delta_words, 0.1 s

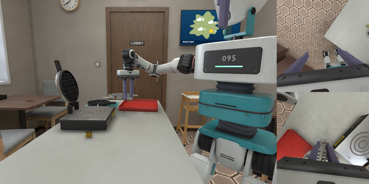R -60 177 916, -1 100 0, -86 -1 -51, 30. L 222 -97 282, 0 100 0, -67 0 74, 128. Base. Camera 290, 0 15 99, 100 -1 0

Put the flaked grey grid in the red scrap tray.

R right 4 away 23 tipaway 1 cw 8 close 30 L up 1 B500500500
